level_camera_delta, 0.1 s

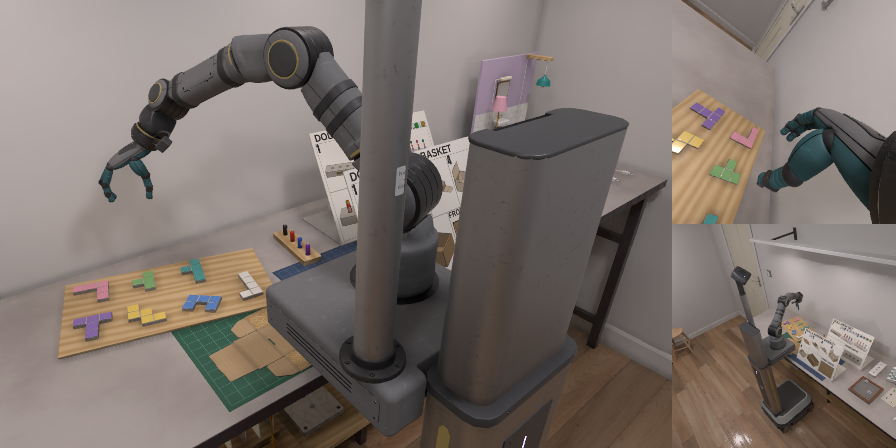R -416 410 901, 1 100 0, -99 1 -15, 59, tips 13 3 104, 18 75 105, 3 75 105. Base. Camera 636, 1 46 89, 100 -1 0

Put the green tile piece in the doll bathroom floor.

R491572501500487501501t500499499m500500500 B500500500
